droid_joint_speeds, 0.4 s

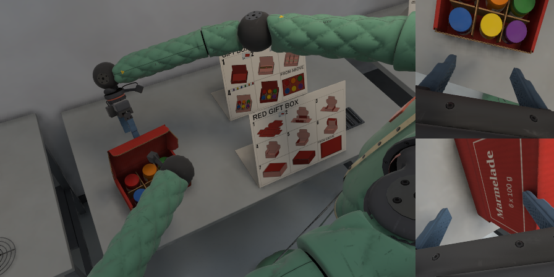R joints 73 2 -97 46 -67 89 -30, 841 141 178, -54 19 -82, -77 26 57, 110. L joints 61 60 -96 127 41 -64 59, 595 228 173, 33 -11 -94, -33 -94 0, 83. Torso joints 921. Base. Camera 227 562 1076, 34 -50 -80, -80 -60 4

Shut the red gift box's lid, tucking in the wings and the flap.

[0.00, 0.02, 0.00, 0.05, 0.00, -0.02, 0.03, 0.00, 0.00, 0.00, 0.00, 0.00, 0.00, 0.00, 0.00, 0.24, 0.000, 0.000, 0.000, 0.000]
